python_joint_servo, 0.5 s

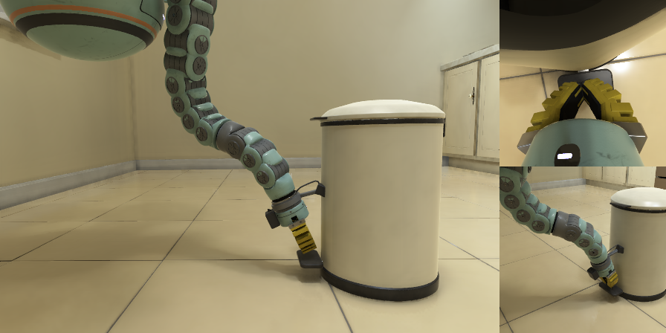R joints 33 -5 -7 22 3 -17 -40, 495 -47 71, 42 0 -91, 0 -100 0, 0. Torso joints 58. Camera 391 -789 322, -3 99 -10, 100 3 -2
arm.servo_j([0.571, -0.089, -0.116, 0.375, 0.057, -0.294, -0.702])
arm.gripper.move(0.000)
torso.move(0.058)

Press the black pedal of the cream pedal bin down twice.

arm.servo_j([0.563, -0.110, -0.118, 0.423, 0.033, -0.344, -0.689])
arm.gripper.move(0.046)
